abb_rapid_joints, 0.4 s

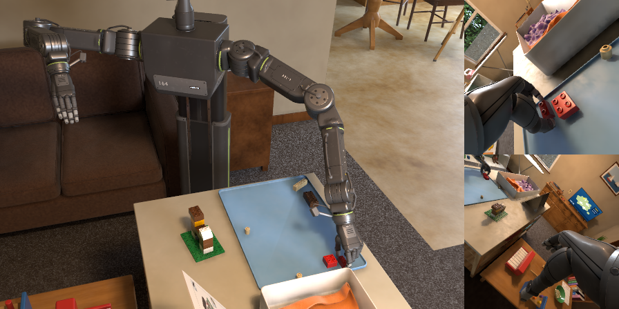R joints 115 75 -98 125 -84 64 -165, 440 -226 357, 0 0 -100, 79 61 0, 81, tips 13 -10 103, 18 89 104, 3 90 105, -11 90 102, -24 88 86. L joints 65 70 -106 56 76 -18 43, 493 630 23, 1 0 -100, -83 -56 -1, 26, tips 13 -13 104, 13 -65 105, 5 -37 63, -8 -34 56, -18 -33 50. Torso joints 770. Base. Camera 1500 554 1054, -80 -21 -57, -26 96 1
T_ROB_R: MoveAbsJ [115.4,75.1,-97.6,125.3,-83.9,64.0,-165.0], vmax, fine, tool0;
T_ROB_R: g_MoveTo 80.6;
T_ROB_R: Set_thumb [12.5,-10.3,103.3];
T_ROB_R: Set_index [17.7,89.0,104.3];
T_ROB_R: Set_middle [3.3,89.5,105.3];
T_ROB_R: Set_ring [-10.5,89.9,102.2];
T_ROB_R: Set_little [-23.7,87.9,85.7];
T_ROB_L: MoveAbsJ [64.8,69.5,-106.2,56.1,75.6,-18.4,42.8], vmax, fine, tool0;
T_ROB_L: g_MoveTo 25.8;
T_ROB_L: Set_thumb [12.8,-12.6,104.3];
T_ROB_L: Set_index [12.6,-65.4,104.9];
T_ROB_L: Set_middle [5.2,-36.6,62.6];
T_ROB_L: Set_ring [-8.4,-33.9,55.8];
T_ROB_L: Set_little [-18.2,-32.7,50.3];
Set_torso [770.3];
Set_base [0.0,0.0,0.0];

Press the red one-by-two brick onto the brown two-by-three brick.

T_ROB_R: MoveAbsJ [115.4,74.8,-97.6,125.2,-83.9,64.0,-164.8], vmax, fine, tool0;
T_ROB_R: Set_index [17.8,89.0,104.3];
T_ROB_R: Set_ring [-10.6,89.9,102.2];
T_ROB_L: MoveAbsJ [64.0,68.4,-106.0,53.9,80.0,-18.4,38.6], vmax, fine, tool0;
T_ROB_L: g_MoveTo 15.2;
T_ROB_L: Set_thumb [12.9,-18.6,104.3];
T_ROB_L: Set_index [13.4,-60.0,104.9];
T_ROB_L: Set_middle [5.2,-36.6,61.6];
T_ROB_L: Set_ring [-8.4,-33.9,54.8];
T_ROB_L: Set_little [-18.2,-32.7,49.3];
Set_base [0.1,0.1,0.0];
